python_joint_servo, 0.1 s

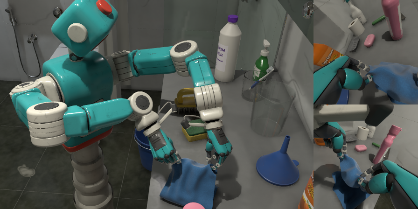R joints 114 14 -100 100 -123 76 -43, 415 54 109, 29 48 -83, 86 -51 0, 0, tips 12 26 81, 11 35 81, 4 30 41, -6 28 37, -14 28 34. L joints 118 33 -111 74 98 -53 45, 478 102 107, -6 -24 -97, -100 3 5, 0, tips 8 -27 80, 12 -37 81, 4 -29 42, -6 -28 37, -14 -28 34. Torso joints 325. Camera 789 -336 654, -62 53 -58, 65 76 1
right.servo_j([1.986, 0.241, -1.739, 1.750, -2.145, 1.324, -0.759])
right.gripper.move(0.000)
right.move_thumb(0.012, 0.026, 0.081)
right.move_index(0.011, 0.035, 0.081)
right.move_middle(0.004, 0.030, 0.041)
right.move_ring(-0.006, 0.028, 0.037)
right.move_little(-0.014, 0.028, 0.034)
left.servo_j([2.068, 0.581, -1.937, 1.299, 1.712, -0.922, 0.779])
left.gripper.move(0.000)
left.move_thumb(0.008, -0.027, 0.080)
left.move_index(0.012, -0.037, 0.081)
left.move_middle(0.004, -0.029, 0.042)
left.move_ring(-0.006, -0.028, 0.037)
left.move_little(-0.014, -0.028, 0.034)
torso.move(0.325)

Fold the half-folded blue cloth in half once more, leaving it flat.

right.servo_j([2.103, 0.197, -1.676, 1.691, -2.000, 1.369, -0.822])
right.move_thumb(0.011, 0.036, 0.077)
right.move_index(0.012, 0.026, 0.077)
left.servo_j([2.152, 0.597, -1.881, 1.261, 1.778, -1.049, 0.713])
left.move_thumb(0.011, -0.034, 0.077)
left.move_index(0.013, -0.029, 0.077)
left.move_middle(0.004, -0.030, 0.042)
torso.move(0.324)
